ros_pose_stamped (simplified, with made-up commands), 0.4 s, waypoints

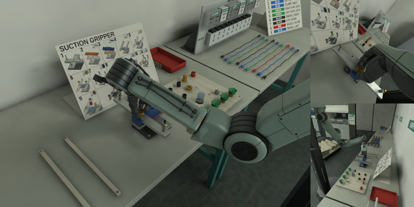R 387 -486 106, -2 -5 -100, -77 -64 5, 24, tips 19 34 149, 31 77 151, 8 77 150, -13 51 67. Base. Camera 611 142 669, -32 -71 -62, -93 36 6
pose: {position: {x: 0.3869, y: -0.4861, z: 0.1060}, orientation: {x: 0.905, y: -0.424, z: -0.001, w: 0.027}}
gripper: {position: 0.0239}
thumb: {thumb_x: 0.0187, thumb_y: 0.0336, thumb_z: 0.1486}
index: {index_x: 0.0311, index_y: 0.0768, index_z: 0.1505}
middle: {middle_x: 0.0076, middle_y: 0.0765, middle_z: 0.1497}
ring: {ring_x: -0.0134, ring_y: 0.0512, ring_z: 0.0671}
base: {forward: 0.0000, left: 0.0000, turn_left: 0.000}

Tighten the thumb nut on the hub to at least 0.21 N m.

pose: {position: {x: 0.3871, y: -0.4862, z: 0.1061}, orientation: {x: 0.910, y: -0.414, z: -0.001, w: 0.026}}
gripper: {position: 0.0341}
thumb: {thumb_x: 0.0195, thumb_y: 0.0287, thumb_z: 0.1486}
index: {index_x: 0.0306, index_y: 0.0834, index_z: 0.1505}
middle: {middle_x: 0.0076, middle_y: 0.0815, middle_z: 0.1497}
ring: {ring_x: -0.0134, ring_y: 0.0479, ring_z: 0.0750}
base: {forward: 0.0001, left: 0.0000, turn_left: 0.000}
